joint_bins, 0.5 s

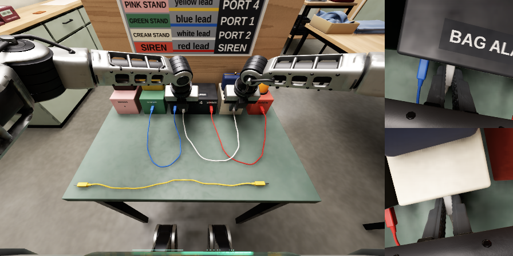R joints 91 36 -107 91 -107 63 -118, 548 -168 57, 34 -1 -94, -1 -100 0, 11. L joints 90 15 -105 80 73 -68 71, 546 36 56, 33 1 -94, -1 -100 -1, 11. Torso joints 379. Base. Head 0 50. Camera 116 0 447, 64 0 -77, 0 -100 0

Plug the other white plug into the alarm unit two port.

128 128 128 127 128 128 128 0 127 127 129 123 129 129 124 1 128 128 128 128 128 128
